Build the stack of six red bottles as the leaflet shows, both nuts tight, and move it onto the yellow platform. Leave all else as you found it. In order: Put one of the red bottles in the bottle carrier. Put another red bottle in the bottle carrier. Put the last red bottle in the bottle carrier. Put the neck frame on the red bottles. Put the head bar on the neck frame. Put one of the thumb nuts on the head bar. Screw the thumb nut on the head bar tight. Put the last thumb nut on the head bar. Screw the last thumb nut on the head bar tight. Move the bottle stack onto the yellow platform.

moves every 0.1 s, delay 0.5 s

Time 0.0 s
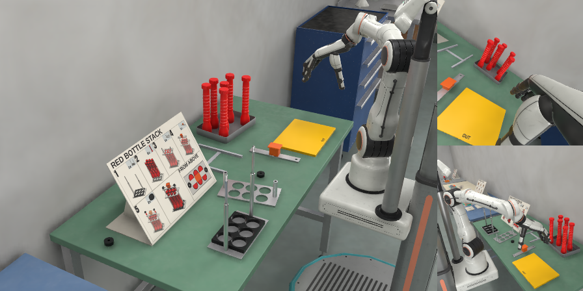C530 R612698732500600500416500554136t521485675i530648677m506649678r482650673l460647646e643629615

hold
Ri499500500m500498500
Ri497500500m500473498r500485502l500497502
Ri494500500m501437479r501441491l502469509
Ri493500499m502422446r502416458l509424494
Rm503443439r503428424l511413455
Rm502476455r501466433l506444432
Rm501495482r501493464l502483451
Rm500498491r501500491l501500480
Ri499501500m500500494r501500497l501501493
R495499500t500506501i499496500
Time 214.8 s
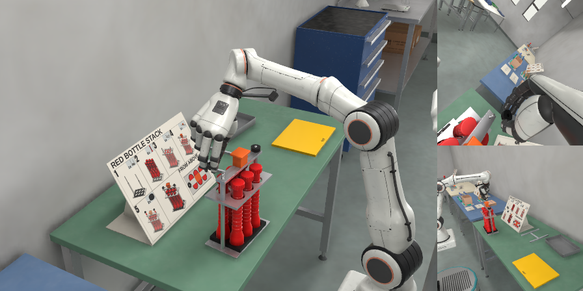C530 R499683544482598501460494409020t520543676i534584678m509585678r486561580l469560572e590631502

Rt502521494i498491497m500490495
hold
hold
R501499499i498490497
hold
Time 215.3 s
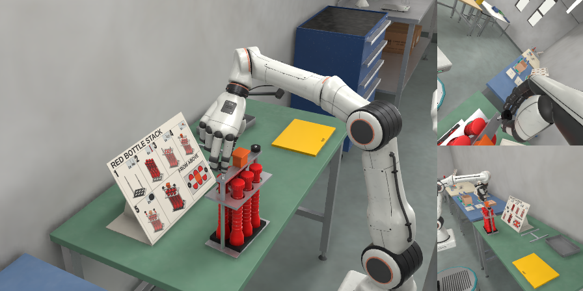C530 R504683544484599500465494407020t520543676i534584678m509585678r486561580l469560572e592631501

R501500499
hold
hold
hold
R501501499500499500500
R501504499
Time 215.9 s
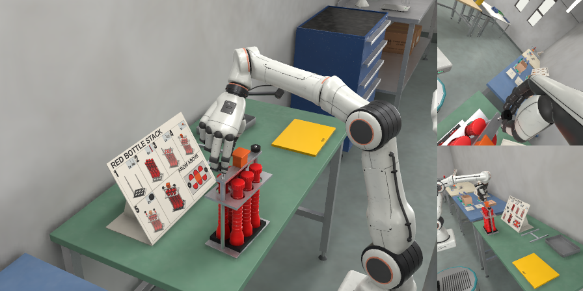C530 R504683543485599500465494407020t520543676i534585678m509585678r485561579l469560572e592631501

R501507499
R501508500
R501508500
R501507500
R501506500
R501504500
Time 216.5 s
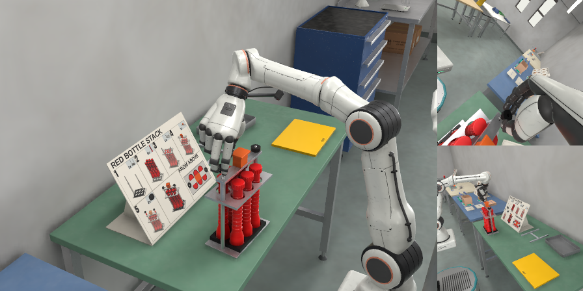C530 R504684543485599500465494406020t520543676i534585678m509585678r485561579l469560572e591631501

R501502500
Rt502522493i498489496m499488495
Rt502521494m499489496
hold
R500500500500501500500i498490497
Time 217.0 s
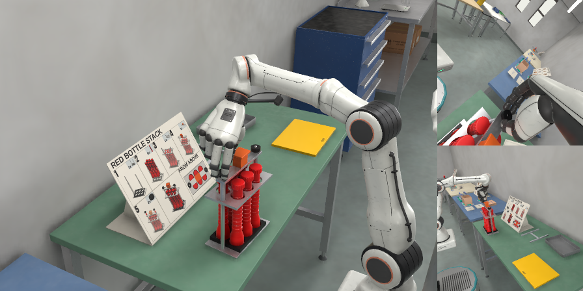C530 R504689543485599500465494406020t521543676i534585678m509585678r485561579l469560572e592631501

R500500500500507500500t502524492i498488496m499488494
R500500499500514500500t502527492i497487496m499486494
R500500499501522501500t503529490i497485495m499485493
R500500498501529501500
R499500498501535501500
R499500498501539501500
R499500498501538502500
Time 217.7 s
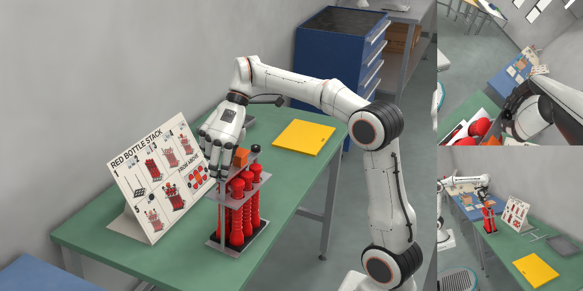C530 R504689543485599501459494409020t521544676i534585678m508585678r485561579l469560572e592631500

R499500499501535502500
R499500499502532502500
R499501499502529501500
R499501499501527501500
R499501499501526501500
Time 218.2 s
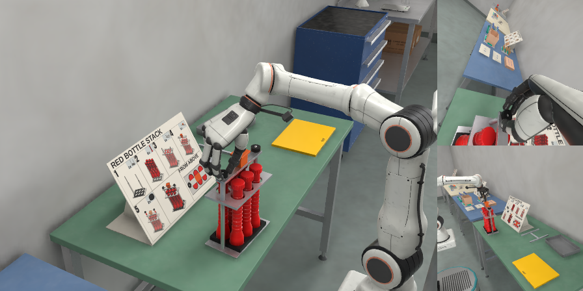C530 R504689543490599509414496450019t520543676i534584678m508584678r485561579l469560572e606627486

R499501499502525500500
R499501499502524500500
R499501499501524500500
R499501500501524500500
R499501500501525500500
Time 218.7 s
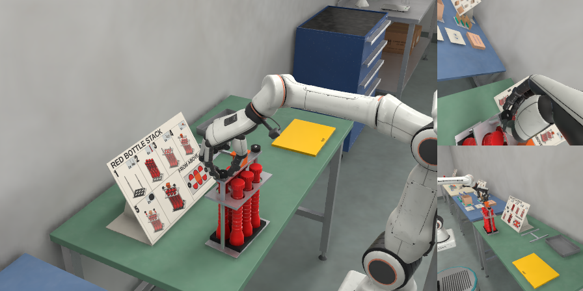C530 R504689543496599513400495505019t520543676i534584678m508584677r485561579l469560572e619627474

R499501500501526499500
R499501500501527499500
R499501500501532499500
R498501501500537499500
R498500501500541498500
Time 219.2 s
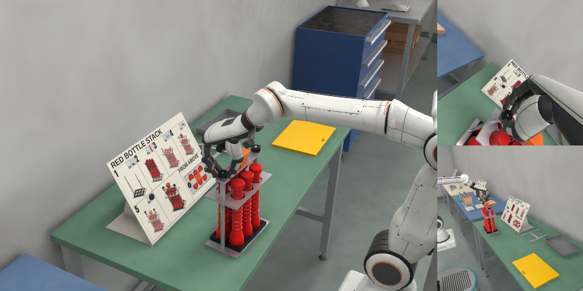C530 R504689543502599514413495549019t519544676i534584678m508584678r485561579l469560572e625628473

R499500501500542498500
R499500501500543498500
R499500502500543498500
R499500502500542498500
R500500501499540498500
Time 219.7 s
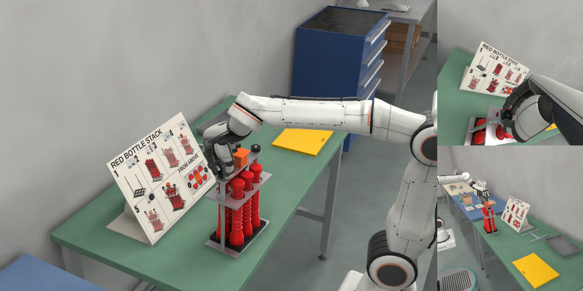C530 R504689543509599510457495590019t519544676i534584678m508585678r485561579l469560572e618627479

R500500501499534498500
R500500501499526498500
R500500500499515498500
hold
hold
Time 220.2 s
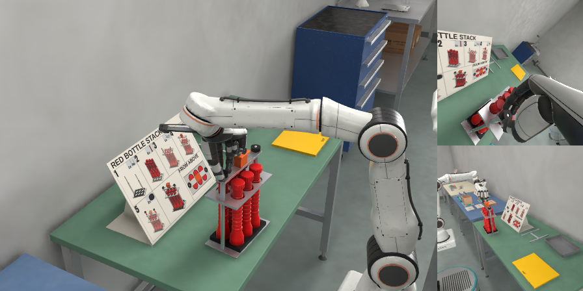C530 R504689544513599502528495596019t519544676i534584678m508585678r485561579l469560572e591629485

hold
R500500499499499500500t504523493i497488496m500488495
R501500498499497500500t502509498i499495499m500495499
R501501498499493500500t500499500i500501500m500501500
R501501498499489500500i500501500
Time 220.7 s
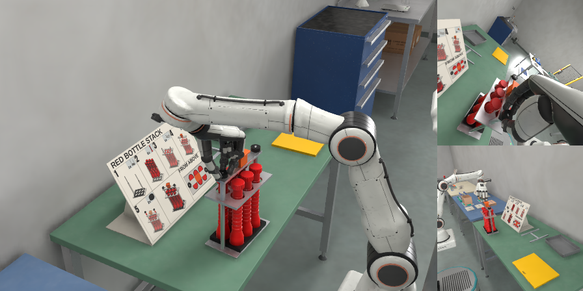C530 R504689544514599496563494577018t519544676i534584678m508585678r485561579l469560572e577634490

R501500498500481501500t499498500i500501500m500502500
R501498498500473502500t499498500i500502500m500502500
R502496498500465502500t500495500i500506500m500506500r500499501l500499501
R502496498500459503500t501492500i500512499m501511499r500498506l500498505
R503496498499457504500t502494500i499510499m501511499r500498505l500498504
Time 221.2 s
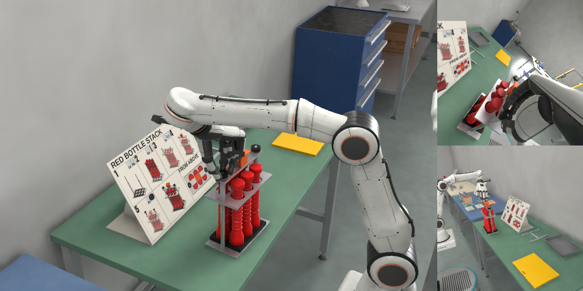C530 R504689544515599496557495582021t520543676i534586678m508586678r485561579l469560572e579633490

R504497499499456504500t502498501i499505500m501505500r500498509l501497508
R503498500499458504500r500499506l500500505
R503498499499459503500r500500505l500501504
R503498500499464503500r500500503l500500502
R503498501499469503500r500500503l500500502
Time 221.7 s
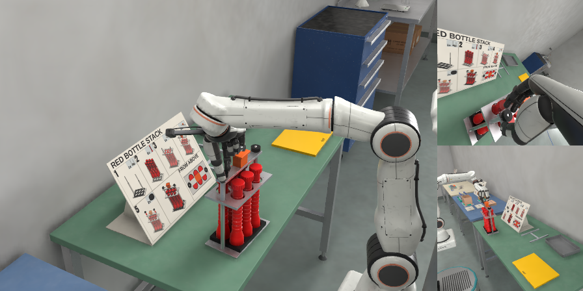C530 R504689543514599503508496600033t519538676i534592678m508593678r485560581l469559573e598628484

R503498501499471503500
R503498501499472502500r500499502l501499502
R502499501499474502500l501498502
R502499501498475502500r500499501
R502499502498475501500
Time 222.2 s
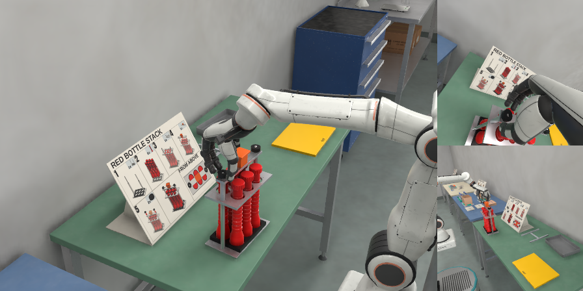C530 R504689543506600507432499573040t521536677i533597678m509598678r485558591l469557582e620627477

R501499502498474500500
R501500501498473500500
R501500501498472500500
R501500501498469500500
R500500501498466499500
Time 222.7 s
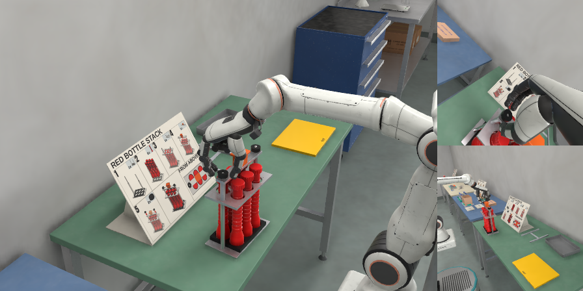C530 R504689543500600507405498531040t521536677i533597678m509598678r486557594l470555585e622628473

R500499501497463499500
R501499502497460498500
R500500502498458498500
R500502501498457497500
R500503500498462496500
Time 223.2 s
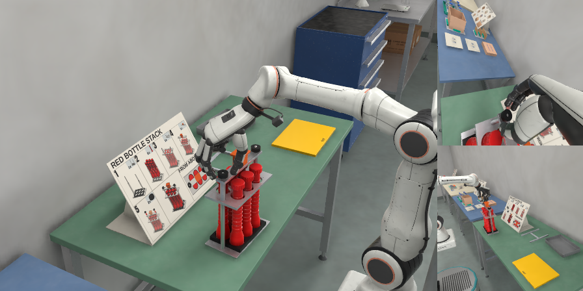C530 R504689543498600505403499477040t521536677i533597678m509598678r486557594l470555585e612627479

R499503500498472497500
R500501499498483498500
R501500500498493498500
hold
R501499500500500499500
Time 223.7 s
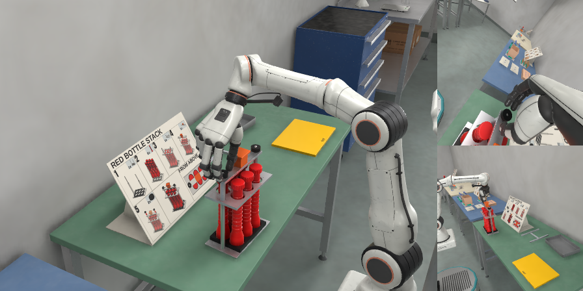C530 R504689544497600502446500416040t521536677i533597678m509598678r486557594l470555585e594630498

hold
Rt500503500i500499500m500499500
R502499499500501500500t500508500i500493500m500493500
R503498498500502500500t500513500i500488500m500488500
R503498498500503500500t500511500i500487500m500488500
